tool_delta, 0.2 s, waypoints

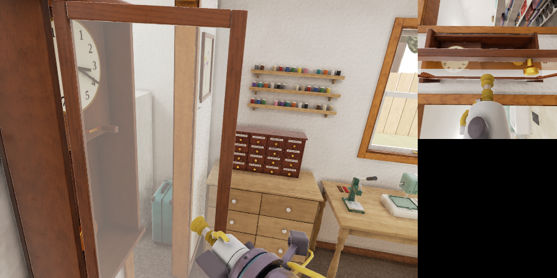R -2 239 304, -61 -1 79, 19 97 15, 40. Camera 1818, 2 34 94, 100 -6 0

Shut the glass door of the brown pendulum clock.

R522507534501495500500
